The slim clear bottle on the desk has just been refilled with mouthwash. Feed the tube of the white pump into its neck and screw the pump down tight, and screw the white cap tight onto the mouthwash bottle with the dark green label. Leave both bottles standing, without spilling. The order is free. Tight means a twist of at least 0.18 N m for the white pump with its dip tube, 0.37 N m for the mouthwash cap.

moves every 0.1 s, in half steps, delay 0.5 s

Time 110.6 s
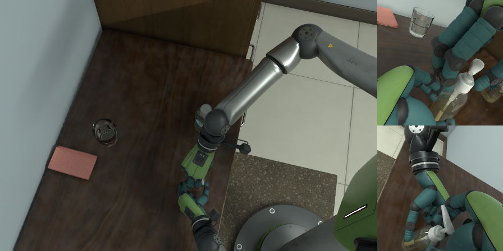C566 R514805342500600501449501414036t515521624i523572625m506572626r490540566l479539559e587731414 L514822341535547581592501460028t517476624i524433626m507432625r490457556l478458551e562787220

hold
hold
R498500499t500505500i500495500m500495500
hold
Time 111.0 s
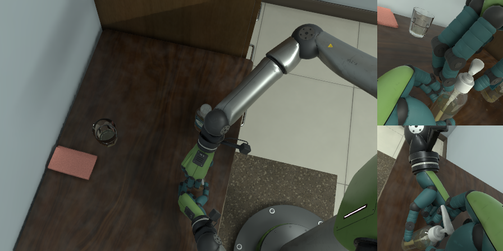C566 R514805342500600501449501414036t515521624i523572625m506572626r490540566l479539559e587731414 L514822341535547581592501460028t517476624i524433626m507432625r490457556l478458551e562787220

R499500498t500505500i500495500m500494500
Rt500504500i500495500m500494500
Rt500504500i500495500m500494500
R500500500500502500500t500504500i500495500m500494500
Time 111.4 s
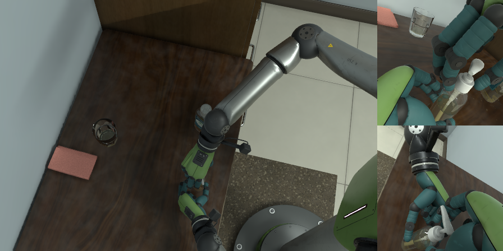C566 R514805342500600501449501414031t515524624i523570625m506570626r490540566l479539559e587731414 L514822341535547581592501460028t517476624i524433626m507432625r490457556l478458551e562787220

R500500500498512501500t500504500i500495500m500494500
R500500500498524501500t500499500m500499500
R502500499500538500500t501510497i499496498m500496497r500501499l500500499
R502500501500548500500t502520494i499493497m499492496r500500497l500500497
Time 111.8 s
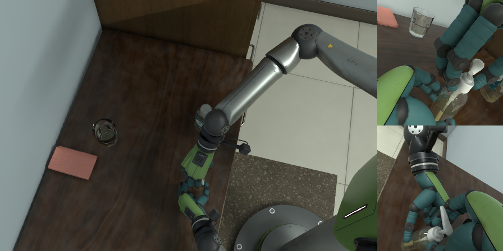C566 R514805341500600501449501414020t515528624i523564625m506563626r490540566l479539559e587731414 L514822341535547581592501460028t517476624i524433625m507432625r490457556l478458551e562787220

R502500499500554500500t504527490i498489496m499488494e504494505
R500498500498556501500i498488496r500500497l500500497e504514501
R499498498498552501500i498487495m500488494r500500497e508530498
R500498500498544501500i498486495r500500497l501501498e505532496
